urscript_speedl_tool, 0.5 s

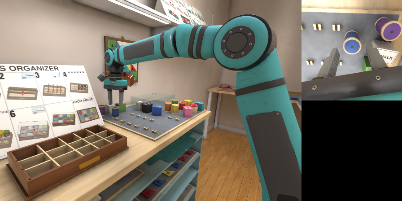R -171 203 788, 0 100 0, -92 0 39, 52. Camera 1136, 1 22 97, 100 -4 0

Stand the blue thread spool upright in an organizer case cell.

speedl(in_tool([0.001, 0.002, 0.036, 0.00, 0.00, 0.00]), a=5)
rq_move(134)
